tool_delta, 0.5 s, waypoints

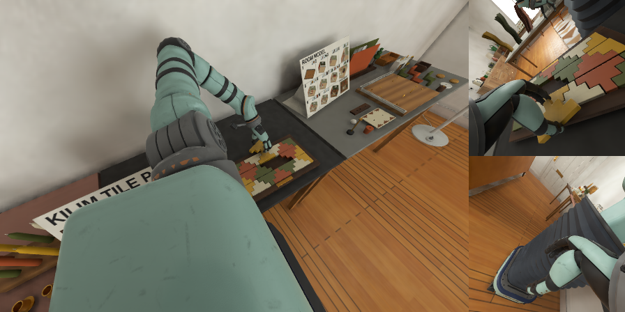R 307 570 -191, 0 100 0, -98 0 -20, 65, tips 13 1 105, 18 78 105, 3 78 105. L 86 571 438, 0 100 0, -76 0 65, 47, tips 13 -8 105, 19 -67 105, 3 -68 105. Base. Head 66 54. Camera 634, -4 82 57, 100 5 0

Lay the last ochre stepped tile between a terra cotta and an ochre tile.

R500500500499500501499t500500500i500500500m500500500 L523419505500500538485t502466492i498520496m500513497 B500500500 E499500
